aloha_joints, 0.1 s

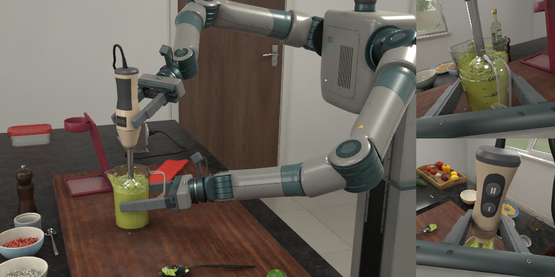R joints 104 7 -118 84 -152 31 -86, 825 160 324, 73 53 -43, 59 -81 1, 57. L joints 55 38 -84 87 142 29 107, 824 152 109, 91 -38 -18, -39 -92 0, 93. Torso joints 866. Camera 1060 1477 682, -31 -91 -29, -95 32 1
[0.963, 0.670, -1.469, 1.524, 2.487, 0.503, 1.871, 0.73, 1.820, 0.118, -2.055, 1.459, -2.647, 0.534, -1.507, 0.44, 0.866]

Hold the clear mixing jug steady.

[0.962, 0.671, -1.469, 1.526, 2.486, 0.504, 1.872, 0.65, 1.792, 0.124, -2.045, 1.464, -2.683, 0.547, -1.501, 0.36, 0.867]
